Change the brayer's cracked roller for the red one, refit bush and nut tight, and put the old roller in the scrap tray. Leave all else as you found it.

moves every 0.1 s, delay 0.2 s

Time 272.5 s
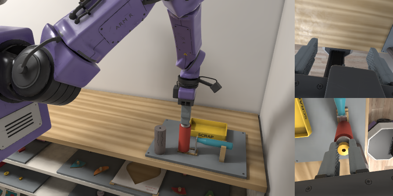C524 R531599427500600501463500407021e508487370 L448538502500600500591500459094e383494451

R500501500499574500500
R500501499499575500500
R500501500499575500500
R500501500500574500500
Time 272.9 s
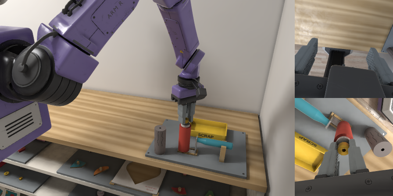C524 R532599427500600500406500465021e500482380 L448538502500600500591500459094e383494451

R500501500500574500500
R500501500500574500500
R500501500500575500500
R500500500500575500500
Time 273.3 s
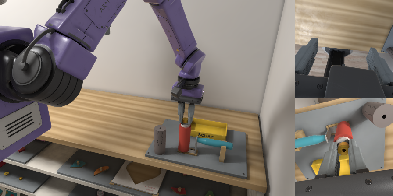C524 R532599427500600500411500546021e492481388 L448538502500600500591500459094e383494450

R500500500500574500500
R500500500500574500500
R500500500499574500500
R500500500500574500500
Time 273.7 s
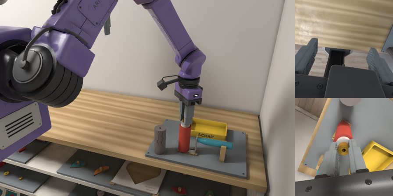C524 R533599427499600501475499597021e485481396 L448538502500600500591500459094e383494451

R500500500500574500500
R500500500500575500500
R500500500500575500500
R500500500500575500500
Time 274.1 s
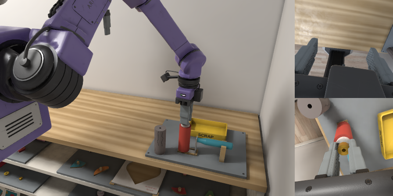C524 R533599426500600501555500584021e479484403 L448538502500600500591500459094e383494451

R500500500500574500500
R500501500500574500500e484513516
R500501500500574500500
R500501500499574500500
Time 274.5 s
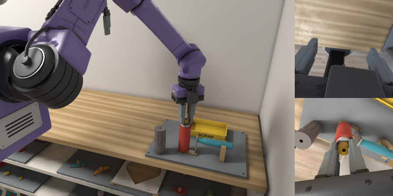C524 R533599426500600501599500515021e474487408 L448538502500600500591500459094e383494451

R500501500499575500500
R500501499500571500500
R500501499500552500500
R500501499500529500515e495506505
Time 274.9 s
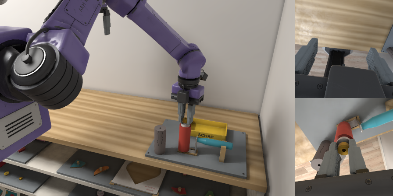C524 R532599426500600500578500437021e469491413 L448538502500600500591500459094e383494450

R500501500500511500514
hold
hold
R499500499500496500500
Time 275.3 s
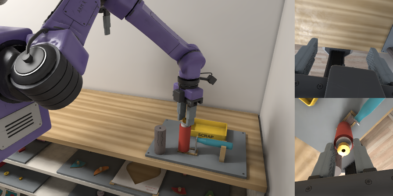C524 R532600426501600500551500414035e467493414 L448538502500600500591500459094e383494451

R499499499499477500500
R500499499499455500500
R500500500500437500500
R500500501500428500500e511490490
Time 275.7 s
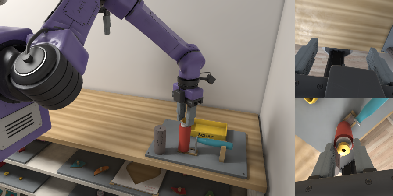C524 R532599426501600500561500421035e467493414 L448538502500600500591500459094e383494451

R500500500500426500500
R500499500500425500500
R500499500500425500500e513490488
R500499500500425500500
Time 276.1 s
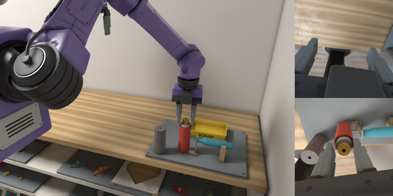C524 R533600426501600500599499487035e470490411 L448538502500600499591500459094e383494451

R500500500500425500500
R500500500500426500500
R500500500500426500500
R500499500500426500500
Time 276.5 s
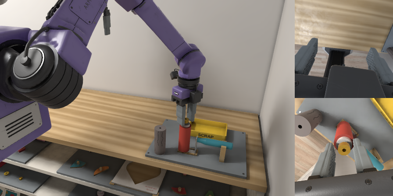C524 R533599426500600500576500565035e475486407 L448538502500600499591500459094e383494451

R500499500500425500500
R500500500500425500500
R500500500500425500500
R500500500500426500500e519496480
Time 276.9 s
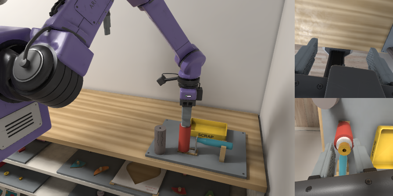C524 R533599427500600500503500600035e481483401 L448538502500600499591500459094e383494451

R500499500500426500500
R499499500500426500500
R500499500500426500500
R500500500500425500500
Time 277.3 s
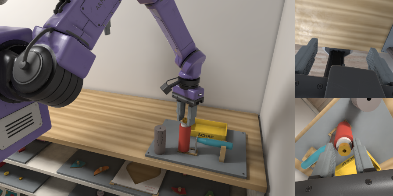C524 R533599427499600500428499569035e488481394 L448538502500600499591500459094e383494451

R500499500500425500500
R500500500500425500500
R500499500500426499500
R500500500500426499500
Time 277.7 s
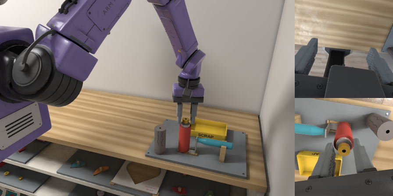C524 R532599427499600500400499492035e495481385 L448538502500600499591500459094e383494451

R499500500500426500500
R500500500500426500500
R500499500500426500500
R500499500500426500500
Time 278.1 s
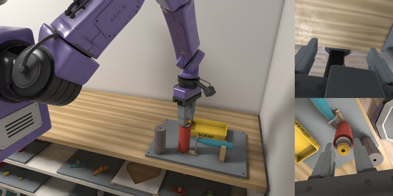C524 R531599427500600499439499421035e503483376 L448538502500600499591500459094e383494451

R500499501500426500500
R500500501501426500500
R500500500501426500500
R500500500501429500500
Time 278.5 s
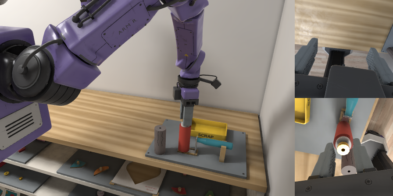C524 R532599426500600499518499402035e511489367 L448538502500600500591500459094e383494451

R500500500500449500500
R500500500500471500500
hold
hold
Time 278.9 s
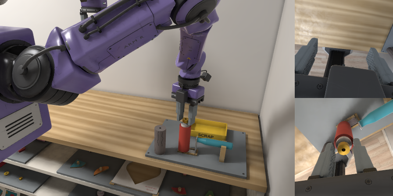C524 R532599426500600500578500437035e517496359 L448538502500600500591500459094e383494451

hold
hold
R500500500500501500465
hold
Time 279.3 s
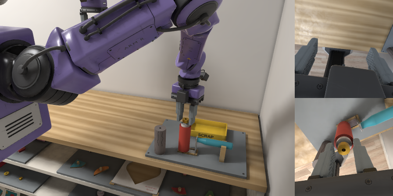C524 R532599426500600500581500442035e517497359 L448538502500600499591500459094e383494451

hold
hold
R500500500500512500500
R500500500500534500500
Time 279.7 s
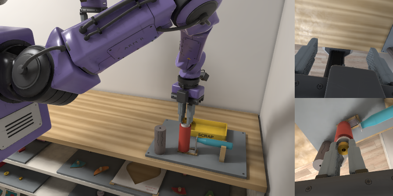C524 R532599426500600500581500441020e517497359 L448538502500600500591500459094e383494451

R500500500500556500500e487482516
R500500500500568500500
R500500500500573500500
R500500500500574500500
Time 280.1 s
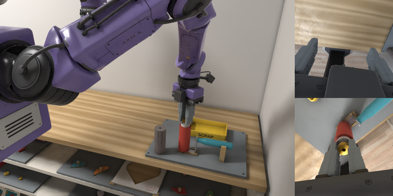C524 R532599426500600500553500415020e515494361 L448538502500600500591500459094e383494450

R500500500499575500500
R500500500499575500500
R500500500499574500500
R500500500499574500500
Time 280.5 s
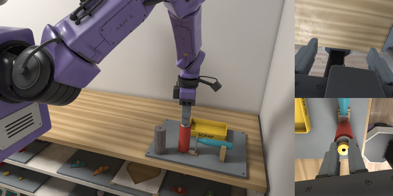C524 R531599427500600500473500404020e508487370 L448538502500600500591500459094e383494450

R500500500499574500500
R500500500499575500500
R500500500499574500500
R500500500500574500500
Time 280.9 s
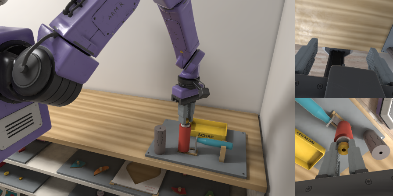C524 R532599427500600500410500456020e500483379 L448538502500600500591500459094e383494450

R500500500500574500500
R500500499500575500500
R500500500500575500500
R500500500500574500500
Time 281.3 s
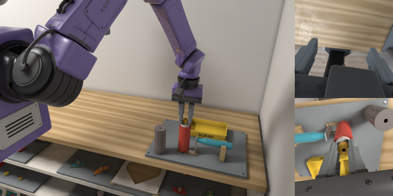C524 R532599428500600500407500537019e493481388 L448538502500600500591500459094e383494450

R500500500500574500500
R500500500500574500500
R500500500500574500500
R500500500500574500500
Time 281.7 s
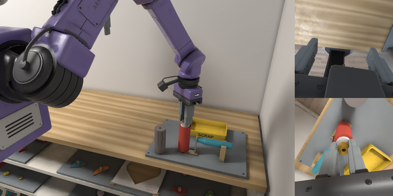C524 R533599427500600500465500594019e485482396 L448538502500600500591500459094e383494451

R500500500500575500500
R500500500500575500500
R500500500500575500500
R500500500500574500500
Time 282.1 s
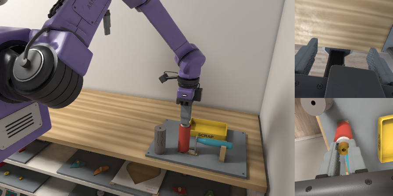C524 R533599427500600500546500589019e479484403 L448538502500600500591500459094e383494451

R500500500500574500500
R500500500500574500500
R500500500500575500500e485512515
R500500500500575500500
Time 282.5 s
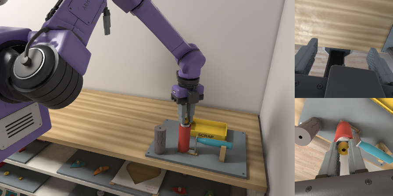C524 R533599426500600500597500526019e473487408 L448538502500600500591500459094e383494451

R500500500500575500500
R500500500500575500500
R500500500500562500500
R500500500500540500500
